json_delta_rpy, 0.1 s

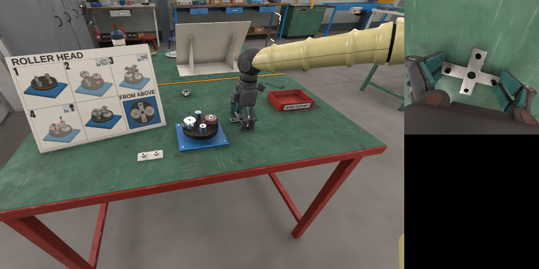R 729 -257 825, 0 0 -100, -100 -6 0, 108. Camera 135 -12 1264, 76 -11 -64, -14 -99 0

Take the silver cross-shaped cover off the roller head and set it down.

{"arm": {"position": {"x": -0.4, "y": 0.7, "z": -0.7}, "grip": 0.86}}
